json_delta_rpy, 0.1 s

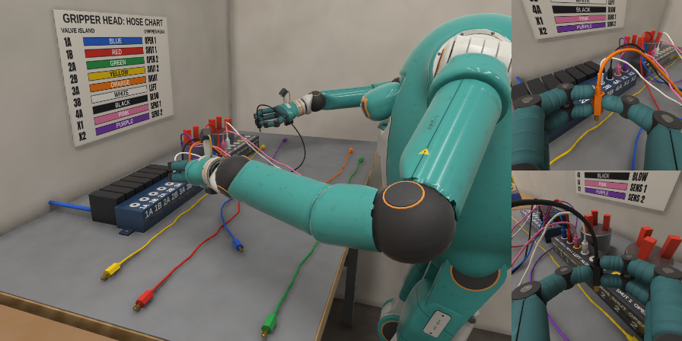R 562 -256 114, 67 71 -24, 74 -66 10, 7, tips 0 -13 129, 12 12 130, -12 11 130. L 528 252 118, 75 -62 -21, -64 -76 -6, 7, tips 0 14 130, 12 -10 131, -12 -11 131. Base. Camera 97 968 391, 34 -88 -32, -93 -36 -1

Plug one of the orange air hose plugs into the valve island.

{"right": {"position": {"x": 2.5, "y": 4.9, "z": -0.4}, "rotation": {"roll": 0.8, "pitch": -0.6, "yaw": -2.0}, "grip": 0.00}, "left": {"position": {"x": 4.6, "y": -4.3, "z": 1.0}, "rotation": {"roll": -0.7, "pitch": -0.9, "yaw": 1.3}, "grip": 0.00, "thumb": {"thumb_x": 0.0, "thumb_y": -1.0, "thumb_z": -1.0}, "index": {"index_x": 0.0, "index_y": 1.1, "index_z": -1.0}}}
